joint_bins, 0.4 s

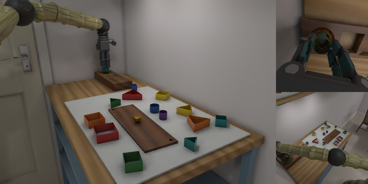R joints 122 -13 -22 49 26 -78 34, 995 -169 102, 0 0 -100, -66 -75 0, 44. Torso joints 455. Base. Camera -42 -1012 358, 82 48 -32, 50 -87 -2

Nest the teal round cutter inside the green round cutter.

127 128 128 129 128 130 128 92 128 128 128 128
